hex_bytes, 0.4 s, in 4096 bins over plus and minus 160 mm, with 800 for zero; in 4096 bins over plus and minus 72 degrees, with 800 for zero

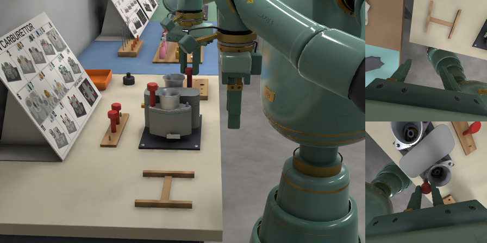R 17 375 1193, 0 100 0, -89 0 45, 23. L 90 335 801, 0 100 0, 6 0 100, 72. Base. Camera 529, 0 40 92, 100 1 0

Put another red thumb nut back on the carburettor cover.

80A8007F48028057FBA6680080080080080080058F800800800
